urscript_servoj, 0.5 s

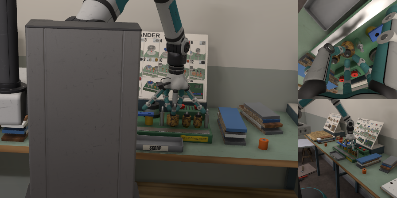R joints 39 45 102 0 34 -31, 475 -335 68, 0 0 -100, 99 -13 0, 28, tips 0 -22 146, 112 -37 130, 13 18 146, -13 18 146, -111 -36 131. Torso joints 830. Base. Camera -1178 -19 646, 94 -12 -31, -11 -99 5
servoj([0.6790, 0.7775, 1.7783, -0.0029, 0.5853, -0.5482])
rq_move(209)
set_thumb([0.000, -0.022, 0.146])
set_index([0.112, -0.037, 0.130])
set_middle([0.013, 0.018, 0.146])
set_ring([-0.013, 0.018, 0.146])
set_little([-0.111, -0.036, 0.131])
set_torso([0.830])
set_base([0.000, 0.000, 0.0000])

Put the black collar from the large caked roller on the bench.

servoj([0.6783, 0.7992, 1.7719, -0.0029, 0.5700, -0.5473])
rq_move(213)
set_thumb([0.000, -0.019, 0.146])
set_index([0.113, -0.037, 0.129])
set_middle([0.011, 0.016, 0.146])
set_ring([-0.011, 0.016, 0.146])
set_little([-0.113, -0.037, 0.129])
